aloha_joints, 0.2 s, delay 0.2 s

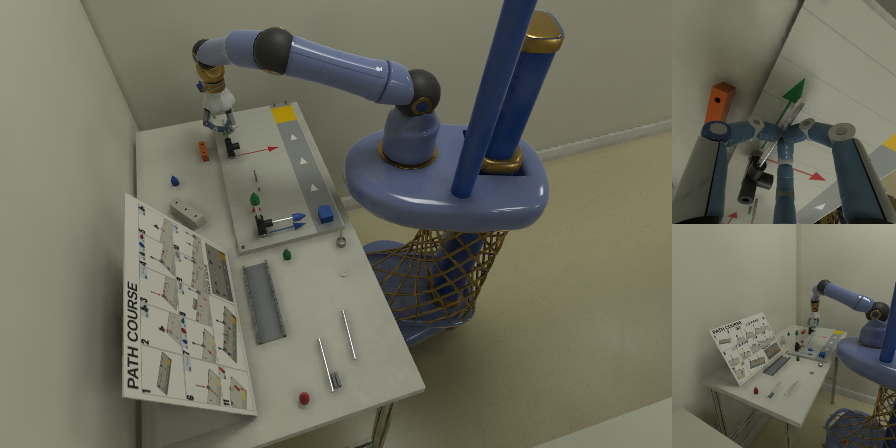R joints -10 66 -53 73 53 66 115, 606 -172 50, -1 1 -100, -95 -32 1, 1, tips 0 -12 132, 6 4 132, -4 4 132. Torso joints 562. Base. Camera 207 883 868, 4 -64 -77, -100 -5 -1
[-0.175, 1.159, -0.918, 1.273, 0.927, 1.155, 1.999, 0.01, 0.000, -0.012, 0.132, 0.006, 0.004, 0.132, -0.004, 0.004, 0.132, 0.562, 0.000, 0.000, 0.000]

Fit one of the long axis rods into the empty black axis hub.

[-0.174, 1.164, -0.918, 1.261, 0.926, 1.174, 2.024, 0.09, 0.000, 0.005, 0.118, -0.016, -0.009, 0.108, 0.017, -0.010, 0.108, 0.562, 0.000, 0.000, 0.001]
